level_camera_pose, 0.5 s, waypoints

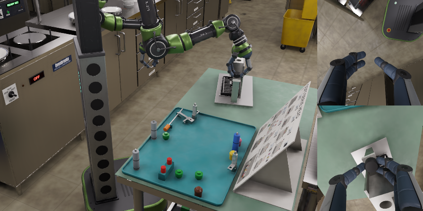R 366 716 1480, -4 100 -2, -86 -3 50, 21, tips 0 -18 144, 12 22 146, -12 18 146. L -47 862 1908, 18 98 7, -93 19 -33, 20, tips 0 19 145, 12 -18 147, -12 -18 147. Base. Camera 1772, 0 51 86, 100 0 0
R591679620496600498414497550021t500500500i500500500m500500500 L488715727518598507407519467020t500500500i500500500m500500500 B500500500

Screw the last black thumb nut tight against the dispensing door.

R591679620496600498414497550053t500480501i500518500m500521500 L488715727518598507407519467021t500501500 B500501500
